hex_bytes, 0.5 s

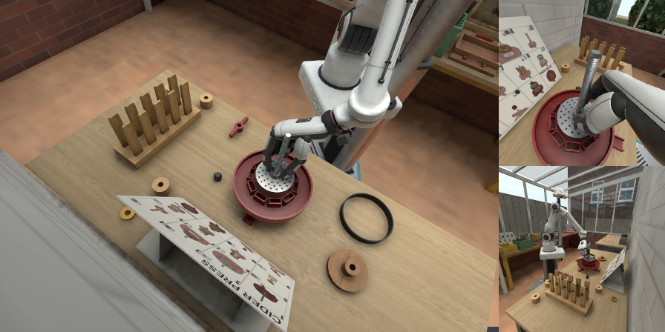R 134 644 405, -20 91 -36, -88 0 48, 13, tips 22 42 177, 22 88 178, 9 64 89, -14 60 80, -31 59 73. Base. Camera 783, 7 84 54, 100 -8 0

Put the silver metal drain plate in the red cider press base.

714809A1B800800800FFF7F376782C7E389082F800800800800800800800800800800800800
